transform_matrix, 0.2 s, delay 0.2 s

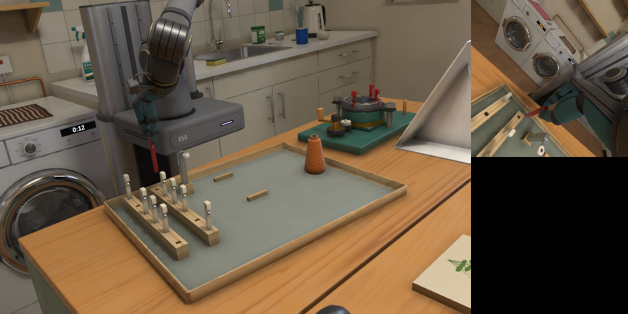R 361 -234 1010, 0 -1 -100, -100 5 0, 1, tips 13 29 105, 13 49 105, 5 38 53. Base. Camera 1102 -629 1264, -72 59 -36, 66 75 -9
matrix: -0.046 -0.999 0.004 0.361 -0.999 0.046 -0.007 -0.234 0.007 -0.004 -1.000 1.010; gripper: 0.001; thumb: 0.013 0.029 0.105; index: 0.013 0.049 0.105; middle: 0.005 0.038 0.053
base: 0.000 0.000 0.000

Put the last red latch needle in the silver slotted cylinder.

matrix: 0.371 -0.928 0.005 0.365 -0.928 -0.371 -0.004 -0.159 0.005 -0.003 -1.000 1.066; gripper: 0.000; thumb: 0.014 0.038 0.102; index: 0.014 0.042 0.103
